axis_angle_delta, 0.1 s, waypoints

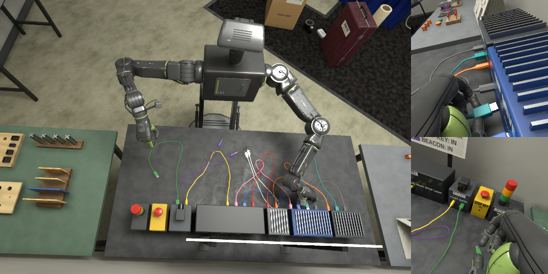R 361 -347 231, 3 38 -93, 100 -7 1, 4, tips 17 33 106, 18 61 108, 6 44 74, -10 40 66, -21 39 59. L 611 413 40, 42 13 -90, 16 -99 -7, 4, tips 13 -35 106, 18 -62 110, 7 -45 63, -11 -43 56, -22 -41 51. Base. Camera 778 -171 1258, -40 5 -92, -1 100 6

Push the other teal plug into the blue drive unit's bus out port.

right position: 0.1 0.0 0.0; rotation: 0.12 -0.97 0.21 0.4; thumb: 0.0 0.0 0.0; index: 0.0 0.0 0.0; middle: 0.0 0.0 0.0; ring: 0.0 0.0 0.0; little: 0.0 0.0 0.0
left position: -5.8 -2.2 2.8; rotation: 0.71 0.68 0.20 0.5; gripper: 0.0; thumb: 0.5 -0.4 -0.2; index: 0.2 0.9 -0.5; middle: 0.0 0.0 0.1; ring: 0.0 0.0 0.0; little: 0.1 0.1 0.1
